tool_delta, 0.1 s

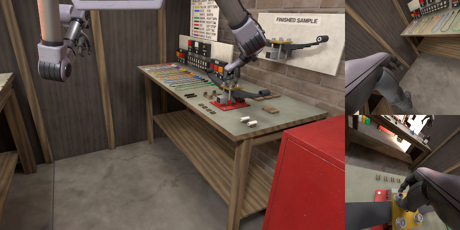R 306 366 1190, 0 100 -2, -99 0 12, 5, tips 14 32 124, 22 60 125, 5 44 71, -11 40 63, -27 38 58. L -449 210 1208, 0 100 0, 0 0 -100, 38, tips 15 -10 115, 24 -82 117, 5 -43 74, -11 -40 66, -27 -38 59. Base. Camera 1353, 0 41 91, 100 1 0

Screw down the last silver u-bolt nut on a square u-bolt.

R500501500500500500495t502507498i500496498m500500497r500500497l500500498 L500500500500500500499t500500500i500500500m500500500r500500500l500500500 B500500500
